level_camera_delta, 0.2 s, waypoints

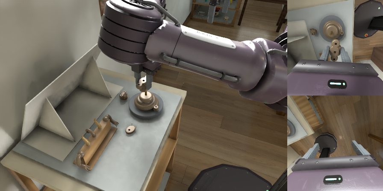R 304 445 934, 0 100 0, 67 0 75, 110. L -5 552 628, 0 100 -1, 81 -1 -59, 36. Base. Camera 731, -1 70 72, 100 1 0

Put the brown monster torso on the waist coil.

R500500500500500500500 L507489538501478500491 B500500500
